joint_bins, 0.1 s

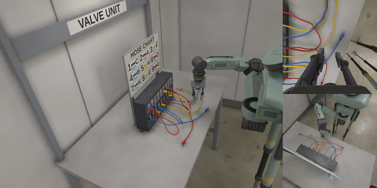R joints 86 112 -62 119 121 -103 119, 561 -124 142, 1 -4 -100, -98 -22 0, 34. Torso joints 588. Base. Camera 267 990 934, 46 -70 -54, -87 -48 -11

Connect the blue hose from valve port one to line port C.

139 124 124 136 124 132 141 72 128 128 128 128
